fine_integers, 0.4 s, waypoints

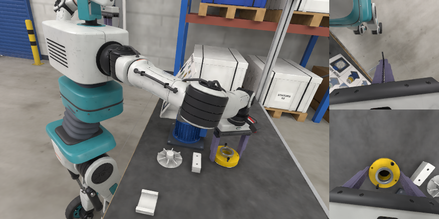R 320 -527 14, 0 0 -100, -84 55 0, 103. L 299 269 330, 0 0 -100, -14 99 0, 4. Base. Camera -300 -739 526, 65 59 -48, 70 -71 8
32041,-52668,1438,-14888,27629,-28,10309,29908,26944,33034,2268,-31304,-3,377,0,0,0

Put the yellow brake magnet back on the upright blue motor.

31991,-52652,2125,-14886,27626,-29,8926,29910,26942,33041,2268,-31304,-3,34,0,-1,-2
